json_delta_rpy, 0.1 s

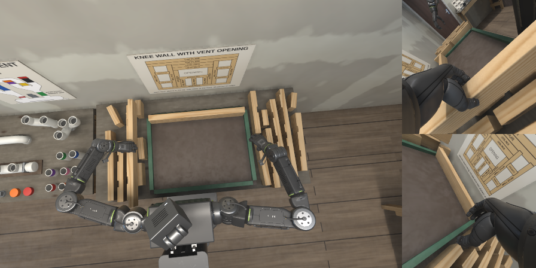R 383 -416 251, 0 -1 -100, 88 47 0, 48, tips 13 9 104, 18 70 105, 4 70 105, -10 70 102, -23 72 92. L 424 299 191, 0 1 -100, 4 100 0, 32, tips 12 -16 104, 18 -61 105, 3 -61 105, -10 -61 103, -23 -60 92. Base. Camera 225 -104 1460, 20 -2 -98, -10 -100 0

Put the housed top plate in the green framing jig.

{"left": {"position": {"x": 0.1, "y": -0.5, "z": 0.1}, "grip": 0.21}, "base": {"forward": -6.0, "left": -30.4, "turn_left": 0.0}}
